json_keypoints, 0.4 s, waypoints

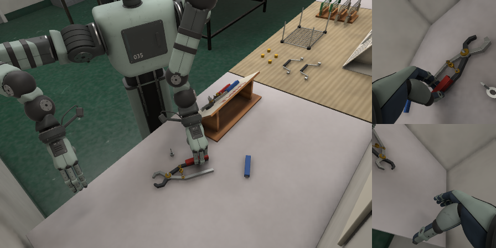R 437 -328 111, 0 -1 -100, 99 11 0, 81, tips 13 -10 103, 18 89 104, 3 89 105, -11 90 102. L 480 11 22, 5 0 -100, -99 9 -5, 11, tips 13 -27 104, 19 -50 105, 5 -50 105, -9 -36 47. Base. Camera 966 -157 675, -69 21 -69, 39 92 -11
{"right": {"points": [437.5, -326.3, 231.1, 387.3, -333.0, 111.2, 487.4, -322.2, 111.0], "thumb": [12.6, -10.3, 103.3], "index": [17.7, 89.0, 104.3], "middle": [3.3, 89.5, 105.3], "ring": [-10.5, 89.9, 102.2]}, "left": {"points": [474.1, 11.9, 141.8, 465.0, 12.7, 21.1, 495.4, 10.0, 22.7], "thumb": [12.6, -26.7, 104.2], "index": [19.4, -49.9, 105.0], "middle": [5.3, -49.8, 104.9], "ring": [-9.1, -36.5, 46.6]}, "base": [0.0, 0.0, 0.000]}

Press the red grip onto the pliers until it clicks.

{"right": {"points": [437.0, -326.0, 231.6, 386.8, -332.7, 111.7, 486.8, -321.9, 111.5]}, "left": {"points": [473.6, 12.0, 125.6, 469.3, 12.3, 5.3, 489.2, 10.6, 6.2], "thumb": [14.5, -47.6, 96.0], "index": [17.8, -40.8, 101.0], "middle": [4.9, -40.5, 100.3], "ring": [-9.2, -36.6, 46.6]}, "base": [0.1, 0.0, 0.000]}
